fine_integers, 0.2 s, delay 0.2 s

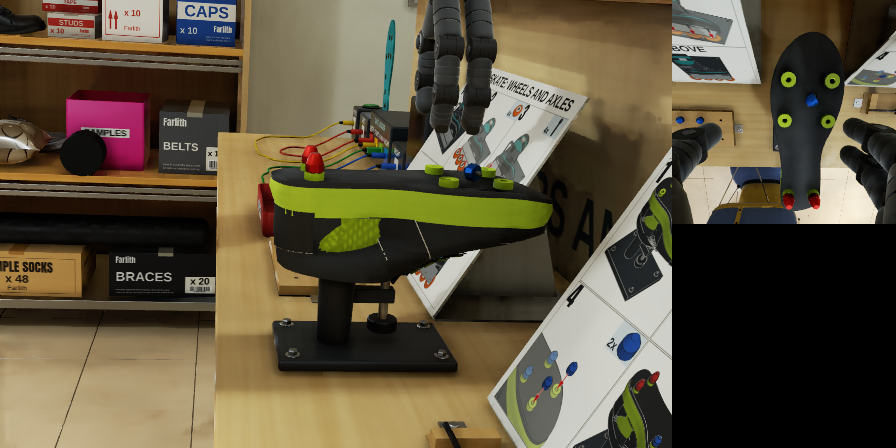R 699 -108 257, -1 -3 -100, -3 -100 3, 120, tips 0 -74 177, 15 68 178, -15 70 178. Base. Camera 473 -968 359, 14 96 -26, 99 -13 7
69909,-10781,25735,31139,-457,-205,12006,0,-7370,17709,1517,6795,17818,-1517,6977,17837,0,0,0

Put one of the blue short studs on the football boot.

70312,-11336,25775,28348,-12992,-316,9221,0,-6174,17700,1517,4867,17805,-1517,5148,17826,1,2,-1
